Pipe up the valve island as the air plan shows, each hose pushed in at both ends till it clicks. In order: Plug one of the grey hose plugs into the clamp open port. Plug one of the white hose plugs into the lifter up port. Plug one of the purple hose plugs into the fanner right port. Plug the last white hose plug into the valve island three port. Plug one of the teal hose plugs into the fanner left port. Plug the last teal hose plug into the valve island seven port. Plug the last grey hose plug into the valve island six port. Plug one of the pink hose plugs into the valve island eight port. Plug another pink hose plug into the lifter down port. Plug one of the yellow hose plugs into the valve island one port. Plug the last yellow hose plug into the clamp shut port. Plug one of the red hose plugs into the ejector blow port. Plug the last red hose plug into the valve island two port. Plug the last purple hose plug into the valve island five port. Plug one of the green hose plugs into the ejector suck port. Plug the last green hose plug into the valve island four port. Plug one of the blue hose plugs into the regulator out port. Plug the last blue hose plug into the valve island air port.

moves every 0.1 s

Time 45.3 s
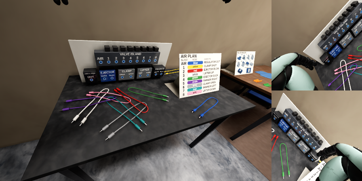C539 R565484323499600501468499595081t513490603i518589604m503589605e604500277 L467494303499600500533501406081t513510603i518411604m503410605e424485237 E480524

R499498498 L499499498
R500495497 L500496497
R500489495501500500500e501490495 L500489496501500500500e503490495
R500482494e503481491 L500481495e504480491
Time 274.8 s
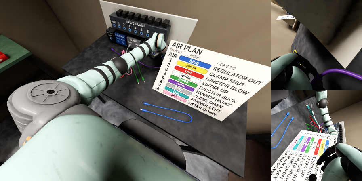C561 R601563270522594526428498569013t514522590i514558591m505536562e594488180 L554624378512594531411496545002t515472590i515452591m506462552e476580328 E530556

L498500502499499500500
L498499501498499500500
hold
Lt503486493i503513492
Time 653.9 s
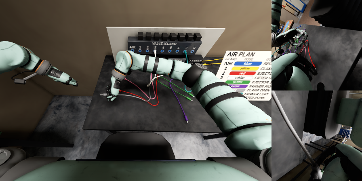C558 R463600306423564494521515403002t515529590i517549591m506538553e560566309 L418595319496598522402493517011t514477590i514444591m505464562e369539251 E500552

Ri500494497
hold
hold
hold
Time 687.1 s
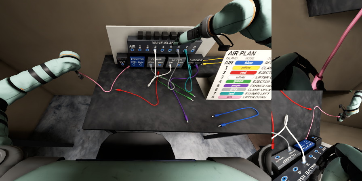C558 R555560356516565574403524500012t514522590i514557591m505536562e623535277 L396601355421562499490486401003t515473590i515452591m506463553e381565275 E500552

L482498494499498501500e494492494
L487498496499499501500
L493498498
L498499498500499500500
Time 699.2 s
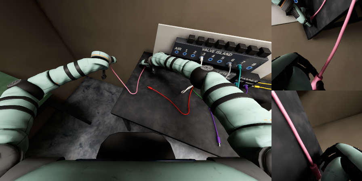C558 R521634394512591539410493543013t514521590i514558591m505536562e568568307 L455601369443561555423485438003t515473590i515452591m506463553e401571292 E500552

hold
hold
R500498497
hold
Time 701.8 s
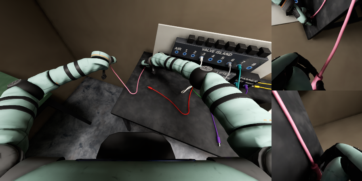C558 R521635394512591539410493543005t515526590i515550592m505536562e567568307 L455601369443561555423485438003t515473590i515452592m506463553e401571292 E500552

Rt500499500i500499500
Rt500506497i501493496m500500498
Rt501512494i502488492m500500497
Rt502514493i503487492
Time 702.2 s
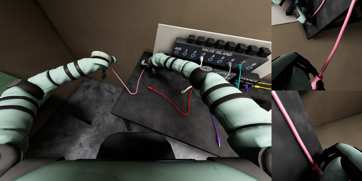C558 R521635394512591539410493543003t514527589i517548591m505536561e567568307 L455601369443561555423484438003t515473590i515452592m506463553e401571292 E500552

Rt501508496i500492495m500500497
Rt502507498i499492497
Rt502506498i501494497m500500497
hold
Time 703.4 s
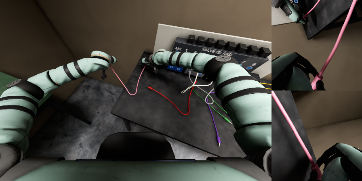C558 R522624390514587548408494538003t515527589i515548591m505538553e576557308 L456600368443561556423485438003t515473590i515452592m506463553e401571292 E500552

R506475477507496495500t502512494i503488493 L508486499502506501500
R508475477507496495500t502514493i503487492 L512480499502509502500
R511475479507495495500t502515493i503486491 L515475498503511502500
R512474482506495496500 L517475496503511501500
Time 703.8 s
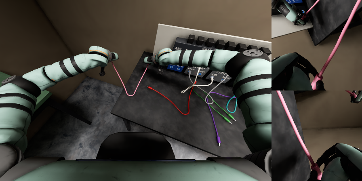C558 R526613381517580558405497532002t515528589i515548591m505538553e589550305 L461592369451557566415485449003t515473590i515452592m506463553e400567293 E500552

R513474485506496496500 L518477494503511501500
R513474486505496496500 L518478493502508502500
R514474486504496496500 L519479492502505502500
R516474487504497497500 L521480491502504501500i501507496
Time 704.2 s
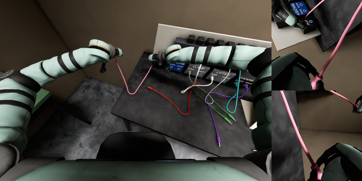C558 R532602376518574565403500526002t515528589i516548591m505538553e599543300 L470582366457553573410484459003t515473590i515452592m506463553e402563296 E500552

R516474487504497497500 L521481491501503501500
R517474487504497497500 L522481490501503502500
R518474488504497497500 L522482489502503502500
R518475488503497497500 L522482489502503502500
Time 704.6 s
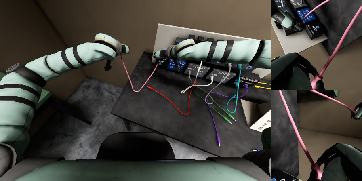C558 R539591371518569571402503521002t515528589i516548591m505538553e608536294 L480575362459551576409483463003t515473590i515452592m506463553e408560300 E500552

R518476487503496497500 L522483490502503502500
R519477487504496497500 L523484489502503501500
R519476488504497497500 L523485488501503501500
R520477488503497497500 L524486489501503502500
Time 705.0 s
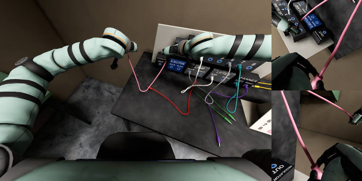C558 R548580366517564575402506516002t515528589i516548591m505538553e615529285 L491568358462548579408481467003t515473590i515452592m506463553e415556305 E500552

R520479488503497497500 L525488489502503501500
R521479489503497497500 L525489488502503501500
R521478489503497497500 L524489487501503501500
R521478489504497498500 L522491488501503501500
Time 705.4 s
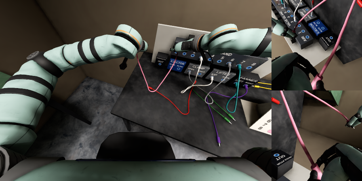C558 R558571361515559579401510512002t515528589i516548591m505538553e621522274 L502564353464545582407480470003t515473590i515452592m506463553e425554308 E500552

R521480490504497498500 L518493490501502501500
R519482491503498497500t501513494i503487492 L514494492501502501500
R516484492502498498500t501511495i502488493 L510496494
R513488493502498498500t500507497i501492496m500501499 L504497496
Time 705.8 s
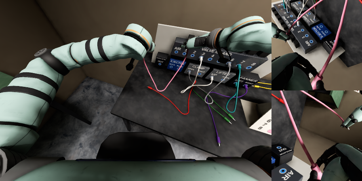C558 R566564358514555583401512509002t515528590i516548591m505538553e625519265 L508562351465544583406479472003t515473590i515452592m506463553e431552310 E500552

R509491495t500505498i501493497e502496491 L500498498
R504495497
R500497499
hold
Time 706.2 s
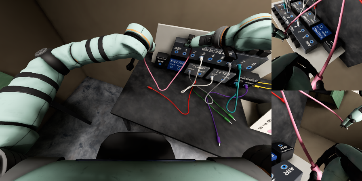C558 R568563358514554583401513508004t515527590i515548592m505539552e626518261 L508562351466544583406479472003t515473590i515452592m506463553e431552310 E500552

hold
hold
hold
R498499499 L498498498
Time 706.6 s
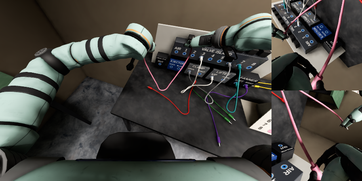C558 R568563358514554583401513508004t515527590i515548592m505539552e626518261 L508562351466544583406479472003t515473590i515452592m506463553e431552310 E500552

L497498498
R498499499
hold
hold
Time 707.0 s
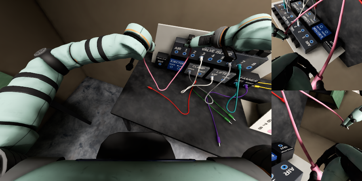C558 R568563358514554583401513508004t515527590i515548592m505539552e626518262 L508562350466544583406479472003t515473590i515452592m506463553e431552309 E500552

hold
Lt500494498
hold
hold
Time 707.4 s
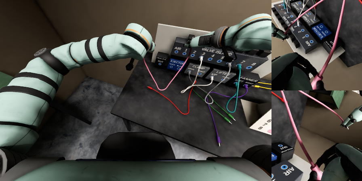C558 R568563358514554583401513508004t515527590i515548592m505539552e626518262 L508562350466544583406479472003t515473590i515452592m506463553e431552310 E500552

B500499497
B501495485
B502490469
B502486454
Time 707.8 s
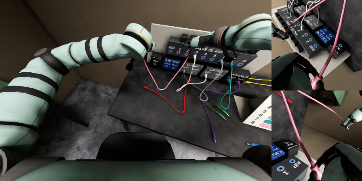C558 R569563358514554583401513509004t515527590i515548592m505539552e626518264 L508562350466544583406480472003t515473590i515452592m506463553e430552308 E500552

B502483443
B503480437
B503480436
B502482441
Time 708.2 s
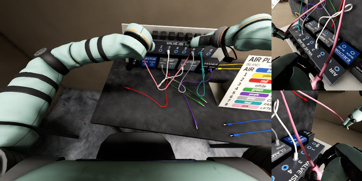C558 R568563358514554583401513508004t515527590i515548592m505539552e625518261 L508562350465544583406479472003t515473590i515452592m506463553e430552309 E500552

B502485451
B502489465
B501494481
hold
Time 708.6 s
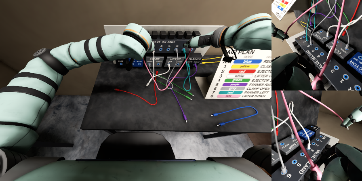C558 R568563358514554583401513508004t515527590i515548592m505539552e624518262 L507562350465544583406479472003t515473590i515452592m506463553e429552310 E500552

hold
hold
hold
hold
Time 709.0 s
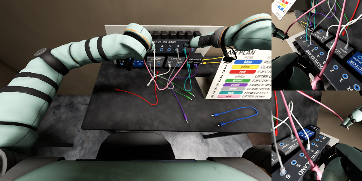C558 R568563358514554583401513508004t515527590i515548592m505539552e626518262 L508562350466544583406479472003t515473590i515452592m506463553e431552310 E500552

hold
hold
hold
hold
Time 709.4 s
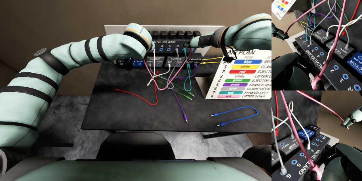C558 R568563358514554583401513508004t515527590i515548592m505539552e626518262 L508562350466544583406479472003t515473590i515452592m506463553e431552310 E500552

hold
hold
hold
hold
hold
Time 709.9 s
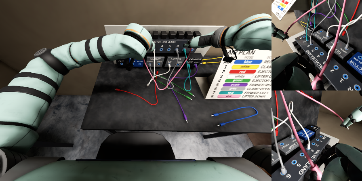C558 R568563358514554583401513508004t515527590i515548592m505539552e626518262 L508562350466544583406479472003t515473590i515452592m506463553e431552310 E500552

hold
hold
hold
hold
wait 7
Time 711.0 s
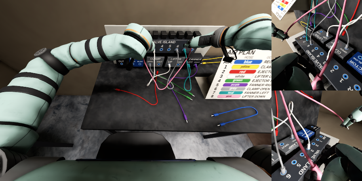C558 R568563358514554583401513508004t515527590i515548592m505539552e626518262 L508562350466544583406479472003t515473590i515452592m506463553e431552310 E500552

hold
hold
hold
hold
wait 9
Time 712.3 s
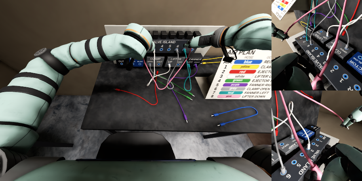C558 R568563358514554583401513508004t515527590i515548592m505539552e626518262 L508562350466544583406479472003t515473590i515452592m506463553e431552310 E500552

hold
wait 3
Lt499494497i502507495
hold
hold
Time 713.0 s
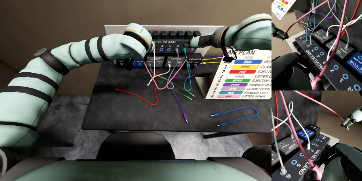C558 R568563358514554583401513508004t515527590i515548592m505539552e626518262 L508562350466544583406479472003t514473590i516452591m506463553e431552310 E500552

hold
Li500506497
hold
hold
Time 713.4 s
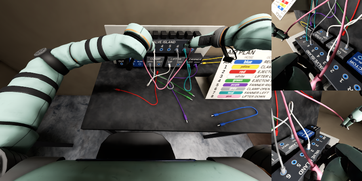C558 R568563358514554583401513508004t515527590i515548592m505539552e626518262 L508562350466544583406479472004t514474590i516452591m506463553e431552310 E500552

hold
hold
hold
Ri502492495
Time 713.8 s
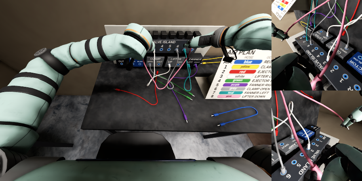C558 R568563358514554583401513508004t515527590i515548592m505539552e626518262 L508562350466544583406479472004t514474590i515452591m506463553e431552310 E500552

hold
hold
hold
hold
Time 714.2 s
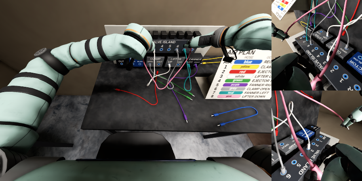C558 R568563358514554583401513508004t515527590i517548591m505539552e626518262 L508562350466544583406479472004t514474590i515452591m506463553e431552310 E500552

hold
hold
hold
hold
Lt501493497
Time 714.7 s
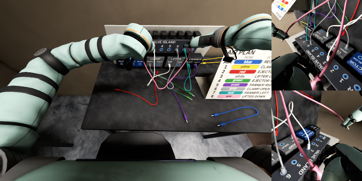C558 R568563358514554583401513508004t515527590i517548591m505539552e626518262 L508562350466544583406479472004t514474590i515452591m506463553e431552310 E500552

hold
hold
hold
hold
hold
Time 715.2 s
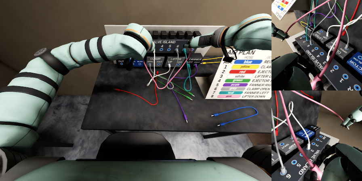C558 R568563358514554583401513508004t515527590i517548591m505539552e626518262 L508562350466544583406479472003t514474590i515452591m506463553e431552310 E500552

Ri500493496
hold
hold
hold
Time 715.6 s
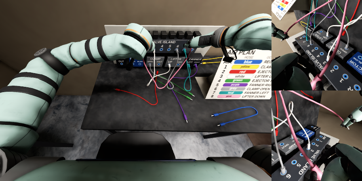C558 R568563358514554583401513508004t515526590i515548591m505539552e626518262 L508562350466544583406479472003t514474590i515452591m506463553e431552310 E500552

hold
hold
hold
hold
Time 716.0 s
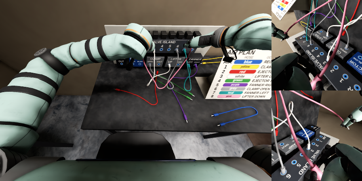C558 R568563358514554583401513508004t515526590i515548591m505539552e626518262 L508562350466544583406479472003t514474590i515452591m506463553e431552310 E500552

hold
R505500499499501499500 L504499498
R512503500497502499500 L510499497501499500500t502493497i501505498
R518507501495503498500 L516499496502499500500
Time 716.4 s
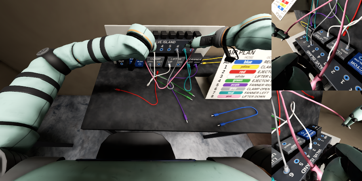C558 R570563358515555582401514509004t515526590i515548591m505539552e626518261 L510562350465544583406479472003t514474590i515452591m506463553e434552310 E500552

R523509501494503498500 L521500495502499500500
R524511501493504498500 L522502495502499501500
R523513502493504497500 L521503494503499501500
R521515503493505497500 L520504494503499500500
